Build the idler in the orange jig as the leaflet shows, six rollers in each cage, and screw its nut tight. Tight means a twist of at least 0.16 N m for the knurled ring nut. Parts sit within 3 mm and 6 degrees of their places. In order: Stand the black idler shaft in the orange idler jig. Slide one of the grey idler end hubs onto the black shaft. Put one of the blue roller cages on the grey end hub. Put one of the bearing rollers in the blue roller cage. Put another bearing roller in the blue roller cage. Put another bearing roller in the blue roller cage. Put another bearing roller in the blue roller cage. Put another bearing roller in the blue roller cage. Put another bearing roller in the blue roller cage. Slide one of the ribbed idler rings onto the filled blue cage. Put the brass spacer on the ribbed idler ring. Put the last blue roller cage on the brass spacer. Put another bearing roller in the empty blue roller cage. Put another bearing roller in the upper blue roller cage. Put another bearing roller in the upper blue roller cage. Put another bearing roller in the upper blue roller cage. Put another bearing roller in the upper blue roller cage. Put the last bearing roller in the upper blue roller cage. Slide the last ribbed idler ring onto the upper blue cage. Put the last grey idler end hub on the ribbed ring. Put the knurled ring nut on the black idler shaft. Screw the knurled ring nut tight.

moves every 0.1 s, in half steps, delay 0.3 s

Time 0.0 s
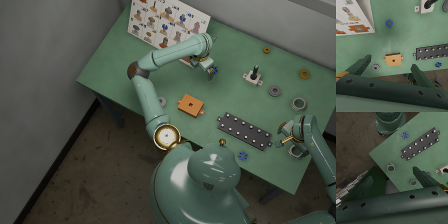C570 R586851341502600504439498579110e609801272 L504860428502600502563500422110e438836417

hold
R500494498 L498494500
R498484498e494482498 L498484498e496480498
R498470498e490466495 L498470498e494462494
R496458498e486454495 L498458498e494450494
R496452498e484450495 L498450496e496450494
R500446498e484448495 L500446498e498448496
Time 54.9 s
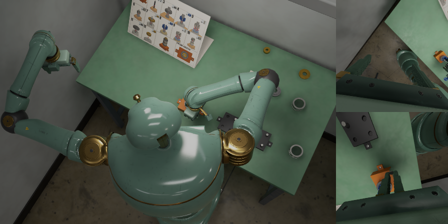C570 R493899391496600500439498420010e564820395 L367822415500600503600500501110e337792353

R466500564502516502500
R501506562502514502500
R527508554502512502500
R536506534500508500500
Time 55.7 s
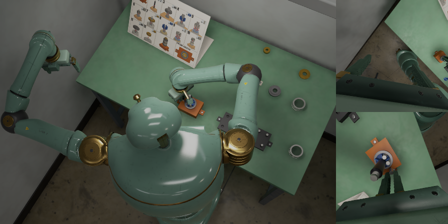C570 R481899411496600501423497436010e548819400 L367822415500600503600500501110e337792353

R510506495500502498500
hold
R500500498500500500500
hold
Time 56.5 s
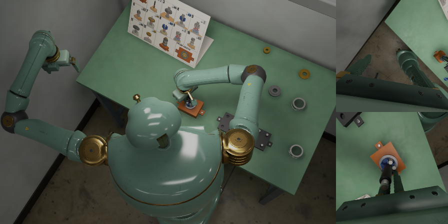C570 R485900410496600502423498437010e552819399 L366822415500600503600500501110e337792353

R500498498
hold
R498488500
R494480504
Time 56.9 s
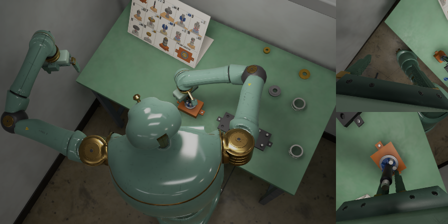C570 R485900410496600502423498437015e552820399 L367822415500600503600500501110e337792353

R481482513
R472490527
R486494541500496500500
R511496551500492500500
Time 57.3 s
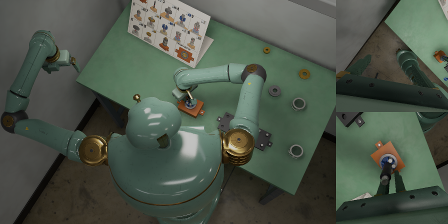C570 R484897411496600502423498437015e552818399 L367822415500600503600500501110e337792353

R542500542500492500500
R567504526500490500505
R585506493502488500500
R598508463502486500500
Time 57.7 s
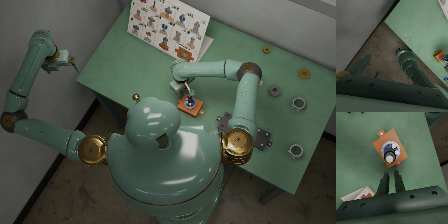C570 R483896420496600501425498434015e548818401 L366822415500600503600500501110e337792353

R601512442500486500500
R598516433500486500500
R594518431500486500500
R592520429498486500500
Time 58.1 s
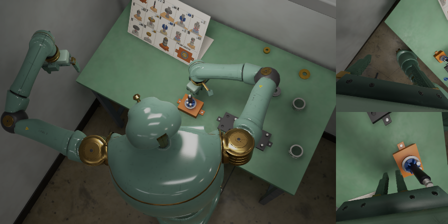C570 R503898417495600502432498427020e564817395 L366822415500600503600500501110e337792353

R592520429498486498500
R594516433500486498500
R583514441498488500500
R571516450498490500500
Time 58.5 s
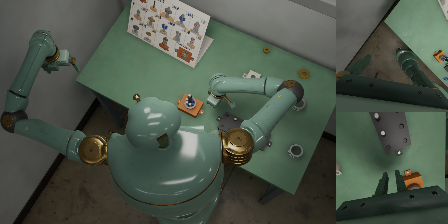C570 R523902402495600501440498420020e584818381 L366822415500600503600500501110e337792353

R550522463500492498500
R531528476500494498500
R517528487
R506522496
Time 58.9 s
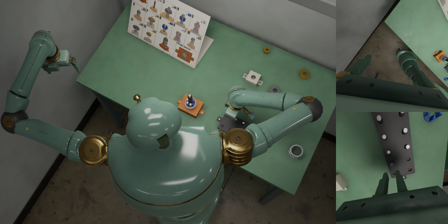C570 R541906390495600500447498415020e598816364 L367822415500600503600500501110e337792353

R500510500
R500504500
hold
R498500498
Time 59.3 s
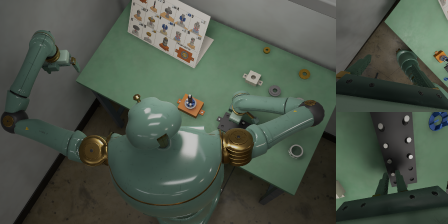C570 R544911387496600500449498414020e599818360 L367822415500600503600500501110e337792353

hold
hold
hold
R500506500
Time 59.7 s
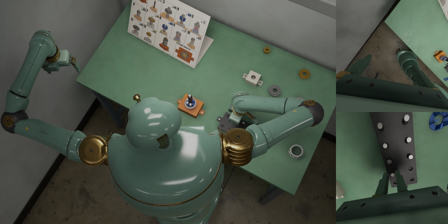C570 R543911387496600500449498414020e599818361 L367822415500600503600500501110e337792353

R500512500
R500512498
R498508498
R498506500
R500504500500500500480
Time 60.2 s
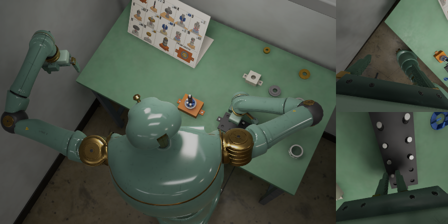C570 R544913387496600500449498414020e598819361 L367822415500600503600500501110e337792353

hold
hold
hold
R500498500
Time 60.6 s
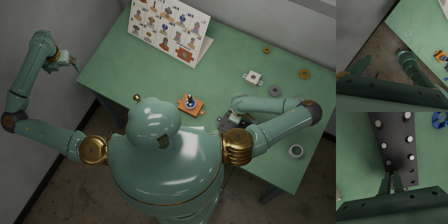C570 R543915387496600500449498414010e598819361 L367822415500600503600500501110e337792353

R500486500
R498470500
R490458503
R480450507500498500500
R451458515500488500500e480490541
R422470526500480500500
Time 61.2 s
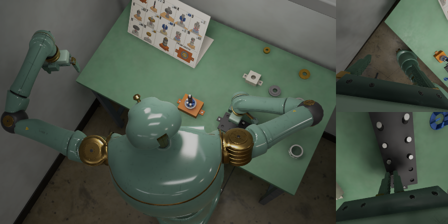C570 R543911387496600500449498414010e599818361 L367822415500600503600500501110e337792353

R402478533498478500500
R390480534498476500500
R392480532500476500500
R400478528502476502500
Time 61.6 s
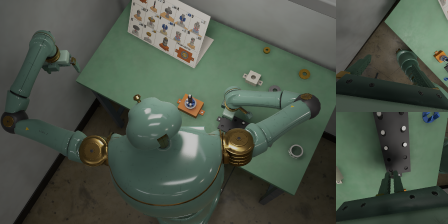C570 R533903391496600500456498410010e594816369 L367822415500600503600500501110e337792353

R414484525502480502500
R431492524500486502500
R449498523500490500500
R465504518500494500500
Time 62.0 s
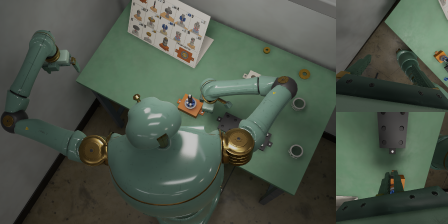C570 R510898398496600499473498404010e577818387 L366822415500600503600500501110e337792353

R475506515
R479506513
R486506507
R492506504
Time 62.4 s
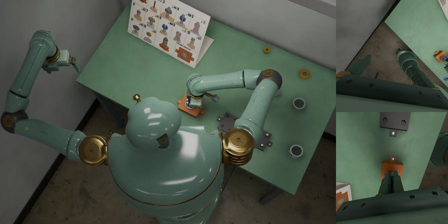C570 R498898403496600498481497402010e565819394 L366822415500600503600500501110e337792353

hold
hold
hold
R498500500502500500515
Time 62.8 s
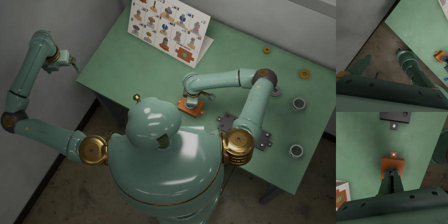C570 R494899405496600498481497402010e562820395 L366822415500600503600500501110e337792353

R500500500502500500506
R500500500
hold
R500498498
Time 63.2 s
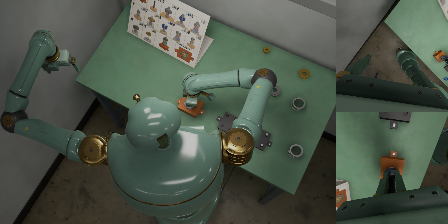C570 R494900405496600499481498402025e562821395 L367822415500600503600500501110e337792353

R500490498
R504482496
R521482487
R539490476500498500504
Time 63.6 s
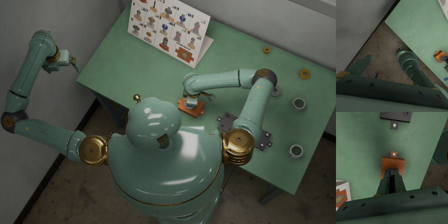C570 R494899405496600499481498402016e562821395 L367822415500600503600500501110e337792353

R554498465500492500500
R565504454498486500500
R573510448498478500500
R581514444500470500500
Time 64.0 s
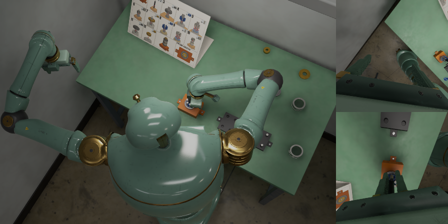C570 R500896401496600499483498402020e567818393 L366822415500600503600500501110e337792353

R587518441500468500500
R594520437500468500500
R592522439500470498500
R587520443500472498500
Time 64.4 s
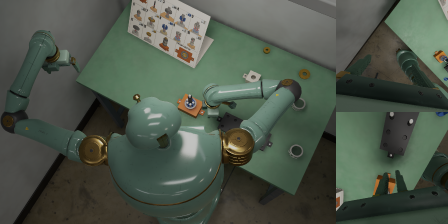C570 R517899390496600498501498400020e582818383 L366822415500600503600500501110e337792353

R575518450500474500500
R558518457498478500500
R544524470498486498500
R529528482500492498500
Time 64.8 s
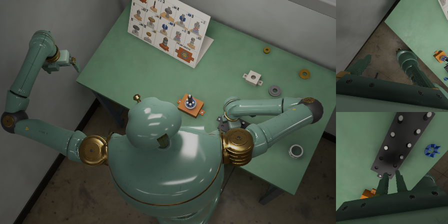C570 R537903377496600497524498403020e598817363 L367822415500600503600500501110e337792353

R517526491
R506520498
R502512500
hold
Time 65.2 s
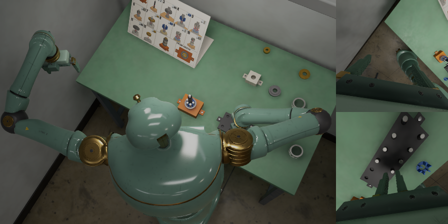C570 R545909371497600497533498406020e603815352 L367822415500600503600500501110e337792353

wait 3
R500506500
R500514502
R498514500
R498510500
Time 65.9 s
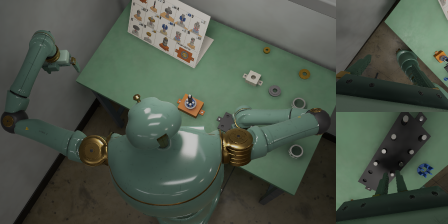C570 R546911371497600497533498406020e603816352 L367822415500600503600500501110e337792353

R500506500
R500504500500500500480
hold
hold
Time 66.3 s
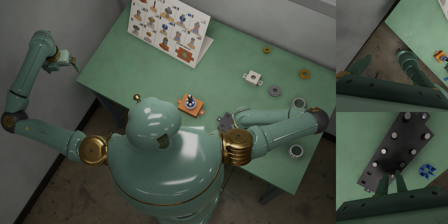C570 R545914372497600497533498406020e602818353 L367822415500600503600500501110e337792353

hold
R500498500
R502488500
R500474500
R496460504
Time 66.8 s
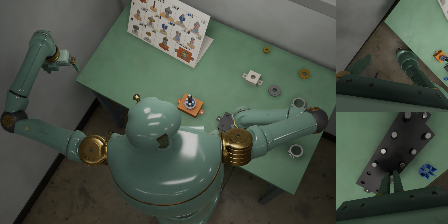C570 R545914372497600496533498406010e602818354 L367822415500600503600500501110e337792353

R489452511
R472462527500492500500e490490532
R451476543500482500500e472502565
R434482562500476500500e455508588
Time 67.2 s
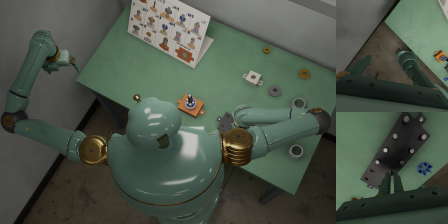C570 R545908373497600497533498406010e603816352 L367822415500600503600500501110e337792353

R422482576500474500500
R417482580500474500500
R416484577500474502500
R418486574500474502500
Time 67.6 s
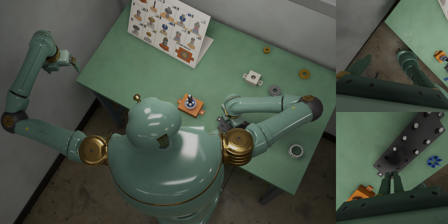C570 R533902384498600496546498411010e598815364 L367822415500600503600500501110e337792353

R422484572502474500500
R430486562502476500500
R439490551502478502500
R448496539502484502500
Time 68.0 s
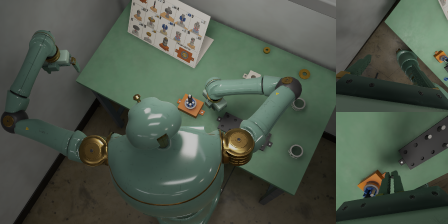C570 R515899401499600495563497422010e582816384 L367822415500600503600500501110e337792353

R454500529502488500500
R461502516500492500500
R470504502500496500500
R476504493
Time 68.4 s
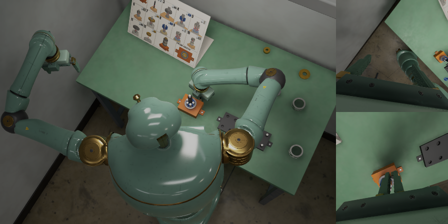C570 R502898411499600496574498432010e568816393 L367822415500600503600500501110e337792353

R481504489
R486504491
R494506496
R498504498
